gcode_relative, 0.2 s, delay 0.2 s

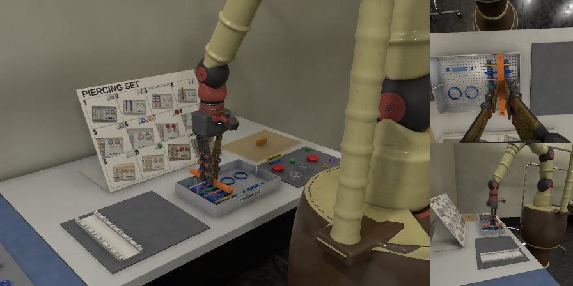R 488 112 71, 0 1 -100, -14 99 1, 15. Base. Camera -428 726 605, 77 -52 -37, -56 -83 2

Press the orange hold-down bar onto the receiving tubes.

G91 G1 X0.3 Y-0.8 Z-2.0 A0.0 B0.0 C0.0 S0.0
